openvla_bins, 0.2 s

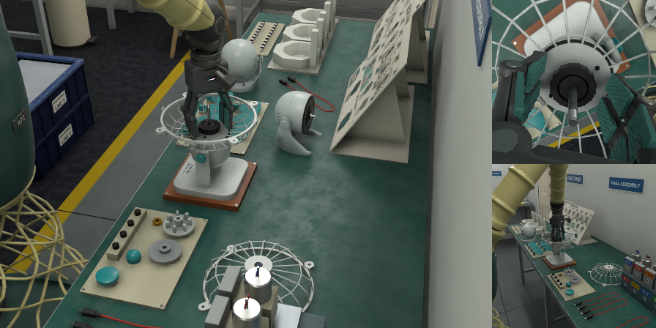R -81 -91 1326, 1 82 57, -91 25 -34, 67. Base. Camera 844, -1 -82 -57

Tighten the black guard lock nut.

128 128 128 128 89 101 152 128 128 128
